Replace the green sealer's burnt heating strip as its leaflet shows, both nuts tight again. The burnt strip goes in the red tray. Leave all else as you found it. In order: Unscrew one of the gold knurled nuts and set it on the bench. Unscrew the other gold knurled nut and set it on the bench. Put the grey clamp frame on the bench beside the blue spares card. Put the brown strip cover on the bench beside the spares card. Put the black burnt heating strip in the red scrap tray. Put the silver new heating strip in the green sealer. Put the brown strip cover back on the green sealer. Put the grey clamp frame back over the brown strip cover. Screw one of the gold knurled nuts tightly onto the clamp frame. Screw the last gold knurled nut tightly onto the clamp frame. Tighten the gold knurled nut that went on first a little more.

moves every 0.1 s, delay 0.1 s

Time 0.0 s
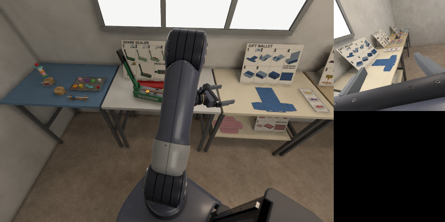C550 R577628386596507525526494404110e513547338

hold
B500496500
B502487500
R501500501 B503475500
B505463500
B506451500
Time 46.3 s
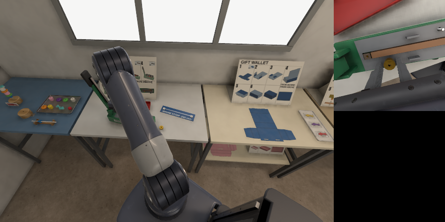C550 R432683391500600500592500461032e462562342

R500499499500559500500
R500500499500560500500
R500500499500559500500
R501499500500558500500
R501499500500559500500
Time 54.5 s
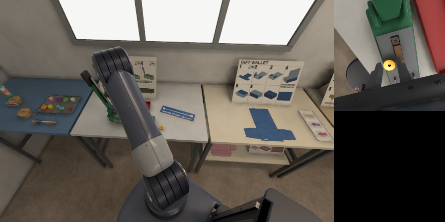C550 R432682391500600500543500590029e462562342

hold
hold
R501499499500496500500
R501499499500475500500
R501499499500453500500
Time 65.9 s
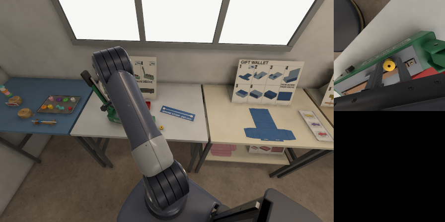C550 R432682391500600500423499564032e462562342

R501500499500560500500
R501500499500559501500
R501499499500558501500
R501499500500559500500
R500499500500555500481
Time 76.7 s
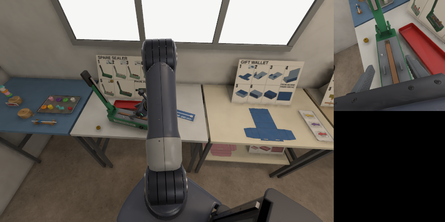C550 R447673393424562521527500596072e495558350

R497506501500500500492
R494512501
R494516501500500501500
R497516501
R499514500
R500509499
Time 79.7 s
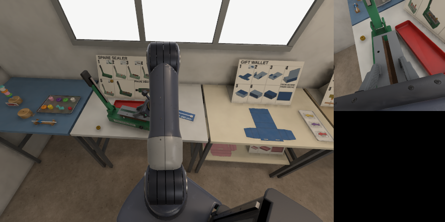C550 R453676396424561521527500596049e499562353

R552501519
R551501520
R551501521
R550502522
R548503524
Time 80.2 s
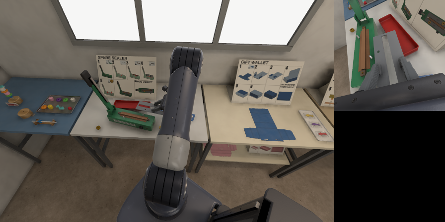C550 R483677408424561521526500596049e520569355

R546504528
R543505531
R534509537
R527513542
R519521542501501500500
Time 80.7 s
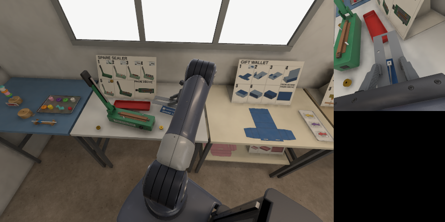C550 R506681426423561520526501597049e531587360

R514528537
R507530524
R502528512
R500520504
R499512501
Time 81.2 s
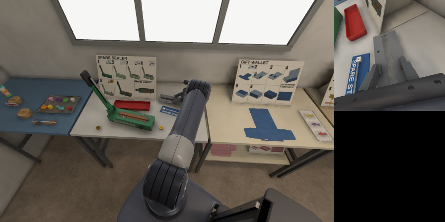C550 R511695440424561521527500596049e532609364

R499505499
R499502499501500499514
R499502499501500499513
hold
R499499499500500500500
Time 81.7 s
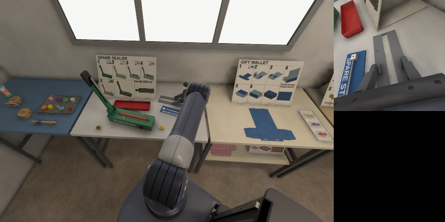C550 R511698440424561522527499596062e532610364

hold
hold
R499490500
R497481498
R487475490
R476475481500500500476
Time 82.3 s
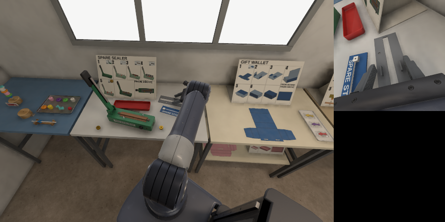C550 R510693439424561522527500596062e531602364

R466479475
R460483470
R457486468
R456487468
R456488468
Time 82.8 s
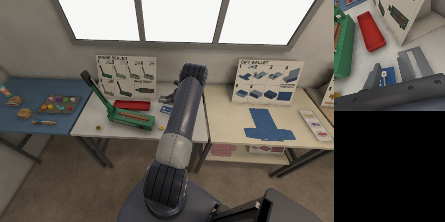C550 R490683424424561522527499596038e520579360

R457489468
R457489467
R456489467
R456490468
R458491469
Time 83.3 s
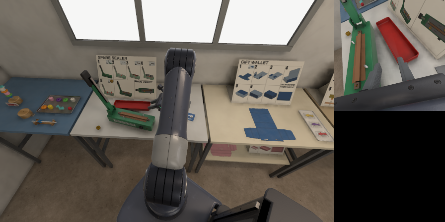C550 R467677407424561522527499596038e506566355

R460492470
R465494474
R473497480
R484501487
R492501493
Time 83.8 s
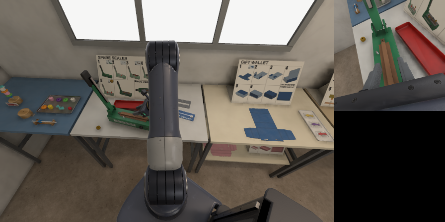C550 R449675394424561522527499596038e495560351

hold
hold
hold
R497505501500500500489
R493511502
R494515501
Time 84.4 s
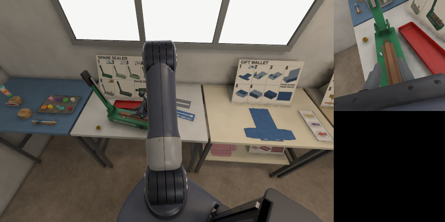C550 R446676393424561522527499596038e494562353

R497515500
R499512499
R500508500
hold
hold
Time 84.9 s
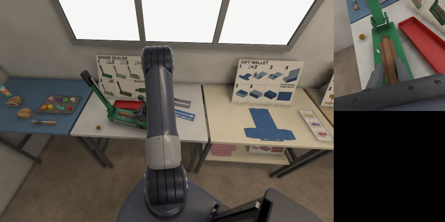C550 R445683393424561522527500596027e493567356

R500499499500500500479
hold
hold
hold
hold
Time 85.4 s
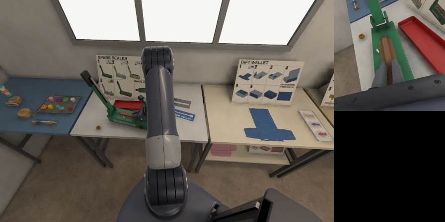C550 R445683393424561522527500596013e493567356

hold
R501494500
R501489500
R500486499
R500487499
R500491499
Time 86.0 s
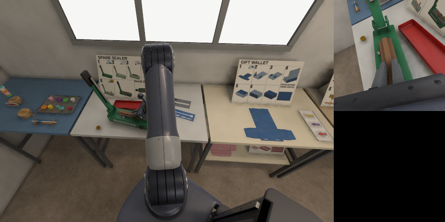C550 R445678393424561522527500596013e493563353

hold
hold
hold
R508499499500501500500
R519498499500503500500
R532496499500506501500
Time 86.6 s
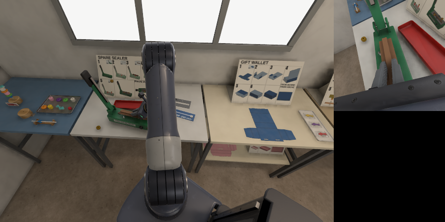C550 R448677393424561522528500596013e494562352

R542495499500507500500
R547495498500508500500
R550494497500509500500
R551495497500509500500
R550497498500509500500
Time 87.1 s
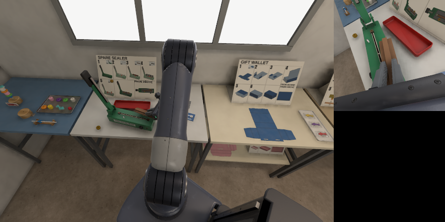C550 R474674393428561535544500590013e512558348

R551501498500509500500
R550506498500508499500
R546516498500508499500
R539526498500507500500
R523535499500504500500
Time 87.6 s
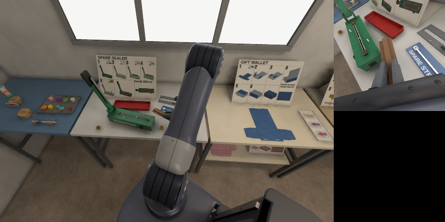C550 R500681392434561545557500582013e530564347

R509539499500502499500
R502534500
R501525500
R500515499500500500500
R499510499
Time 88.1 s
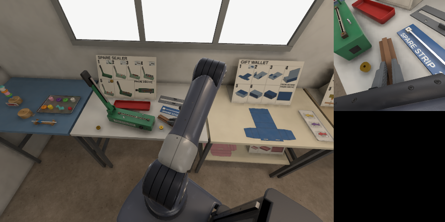C550 R502697392436561546558500581013e535578354

hold
R499501499500500500514
R499501499500500500512
hold
hold
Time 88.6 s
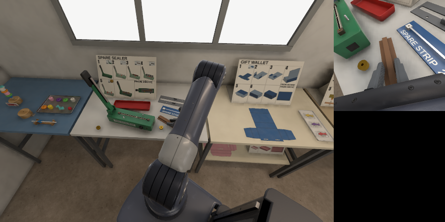C550 R502698392435561546558500581025e536579354

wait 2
R499490500
R496480499500499500500
R483472496500494499500
R469468494499490499513
R459469492499487499500
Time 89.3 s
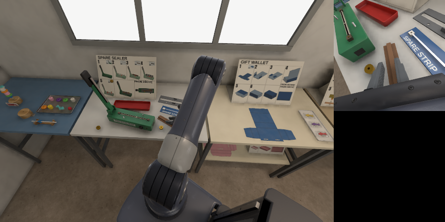C550 R497689391433561543553499585026e529568351

R454471491499485499500
R456476492500486499500
R461481493500487500500
R471489494500490500500
R481495496500494500500
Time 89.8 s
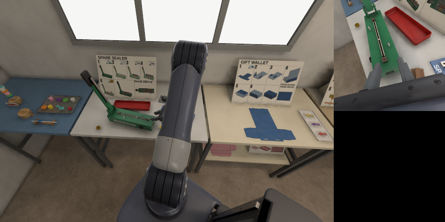C550 R475676387426563524531499595038e513558348

R491498497500497500500
R497499499
hold
hold
R496505501500500500486
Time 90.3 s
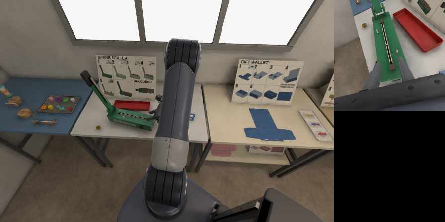C550 R471675386426563521527499596038e511558348

R493511502
R494515501
R497515501
R499512500
R500508500
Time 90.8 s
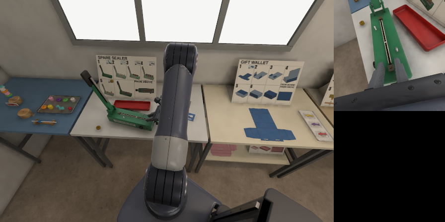C550 R469682387425563521527500596024e510564353

R500504499
hold
R500500499
R500500499500500500482
hold
hold
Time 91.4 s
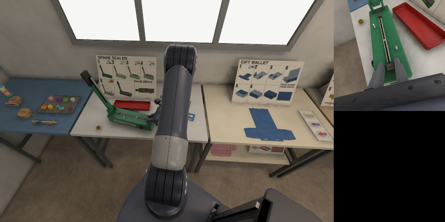C550 R469684387426563521527499596015e510565354

hold
hold
hold
R500494500
R500489500
R500486499
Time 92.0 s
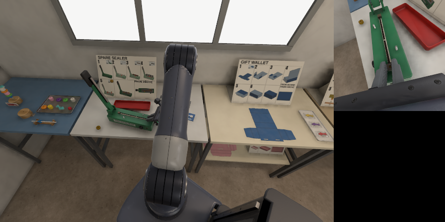C550 R469681387426563521527499596013e510563352

R500487499
R500491500
hold
hold
hold
R499492502500499500500
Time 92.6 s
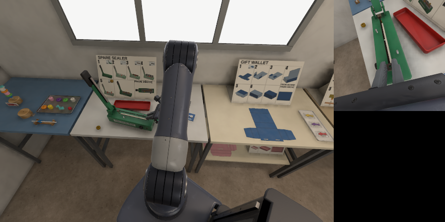C550 R469678387426563521527499596013e510560350

R499484507
R497481521500497500500
R495485534500494500500
R494492543500492500500
R494499547500492500500
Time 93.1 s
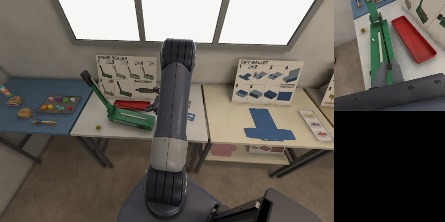C550 R467670401424564515519500598013e507560351

R494507547500493500500
R495513545501493500500
R496520535501494500500
R497524526501496500500
R498522514
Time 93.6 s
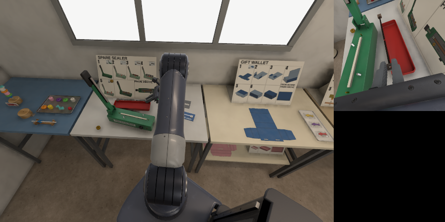C550 R464679422423564505506500600013e506579362

R499516505
R500508500500500500500
R500502499
hold
hold
R494504502
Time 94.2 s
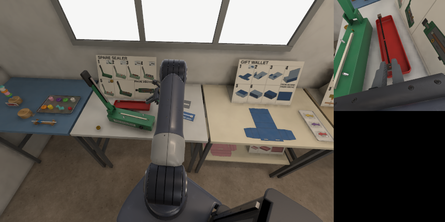C550 R464684423423564505506500600013e506583364

R488509505
R485517506
R487521506
R492523503
R497520501
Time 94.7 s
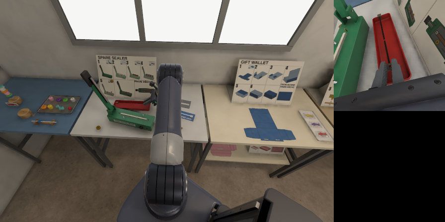C550 R458692426423564504506500600013e502592368

R500513499
R500508499
R501503499
R501501499500500500514
R501501499500500500509
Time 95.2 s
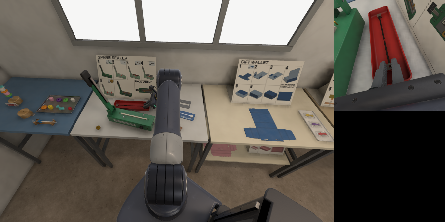C550 R458697426423563505506500600013e502596369

hold
hold
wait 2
R500490499
R501480499500500499500
R510475497499500497500
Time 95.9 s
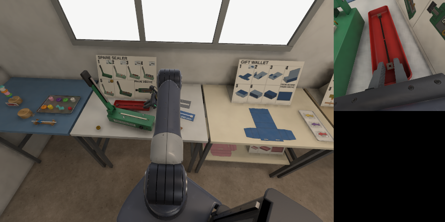C550 R458695426423564505506500600022e502592368

R521478493498501493512
R537485488497503489500
R550492485495504485500
R556498484495504483500
R557501483495504482500
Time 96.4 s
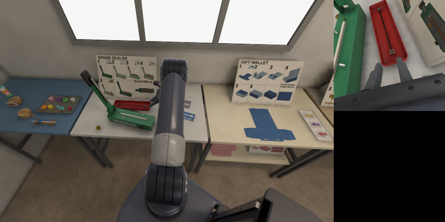C550 R477687421437577504511504599034e509578362

R557502483495505482500
R558502483496505482500
R558502483496505482500
R559502483496506481500
R559502483497506481500
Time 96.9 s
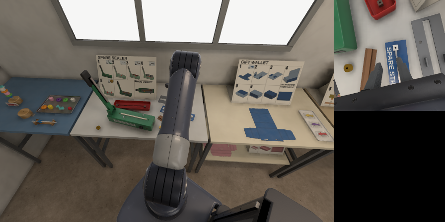C550 R508688412465594502522506597034e517569356

R558502484498506482500
R554501485498505483500
R548501486498505484500
R536500489499504488500
R524500493499502492500
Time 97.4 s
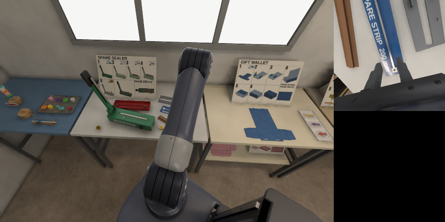C550 R536689405495600501533501594034e523566352

R511500497499501496500
R503500499
hold
hold
R499507500500500500492
R499514500
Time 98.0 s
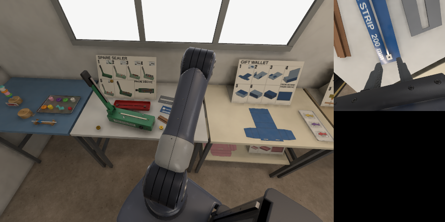C550 R541689404500600500535500594034e524567352

R499518500
R499519499
R500515499
R500510499
hold
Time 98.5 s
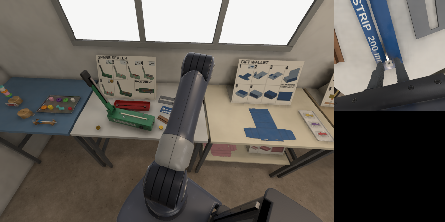C550 R541698404500600500535500594026e525573355

hold
R499499499501500499480
hold
R500500500500500500500
R500500500
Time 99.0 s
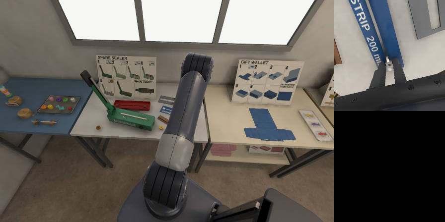C550 R540699404500600500535500594014e525573355

hold
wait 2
R500493499
R500487499
R500484499
R499486499
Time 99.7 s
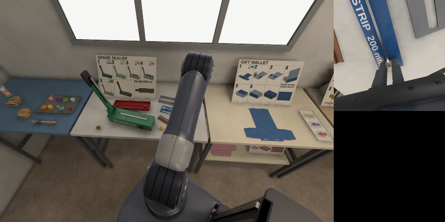C550 R541696403500600500535500594013e524570354

R499491500
hold
hold
hold
R491497497
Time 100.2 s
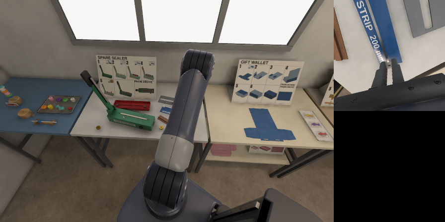C550 R540693404500600500535500594013e524569353

R480494494
R467490491500499500500
R457487489500498500500
R450484488500498500500
R449484487
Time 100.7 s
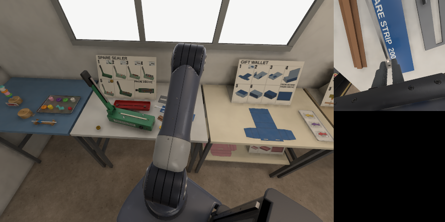C550 R522687399501600500533500595013e513560350

R449485487500498501500
R449485488
R449485488500498501500
R448485487500498500500
R448487486500498500500
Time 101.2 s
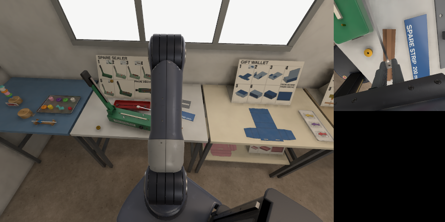C550 R494679392500600501529499596013e497552344

R449490487
R454497489499498501500
R459503490
R473509493
R487512496
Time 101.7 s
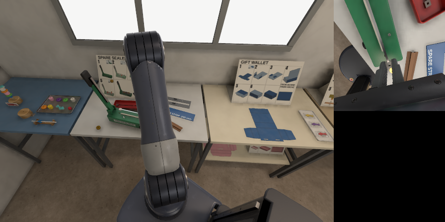C550 R472679387500600500527500596013e484551341

R496509498
hold
hold
hold
R500503500
R500507500
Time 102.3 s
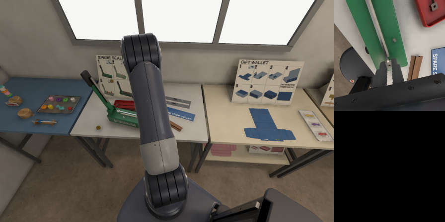C550 R471682386500600500527500596013e483552342

R500508500
R501506499
R500506499501500500500
R500506500
hold
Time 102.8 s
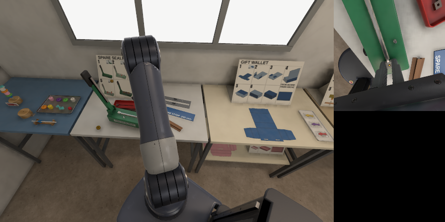C550 R471686386500600500527500596013e482555344

hold
R500501500500500500514
R500501500500500500511
hold
hold
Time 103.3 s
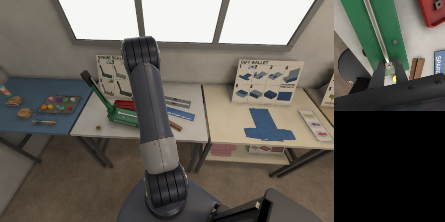C550 R471686386500600500527500596024e482555345

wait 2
R500491499500498500500
R500484499500495500500
R501483499500483500500
R501485500500469500506
R500487500500457500500
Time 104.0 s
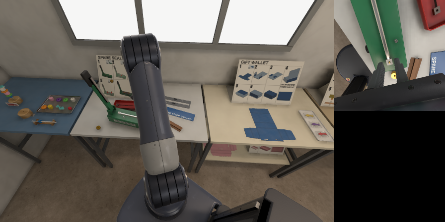C550 R471680386500600500509500600024e483551341

R500486500500449500500
R500487499500446500500
R500487500500445500500
R500488500500446500500
R500488500500447500500
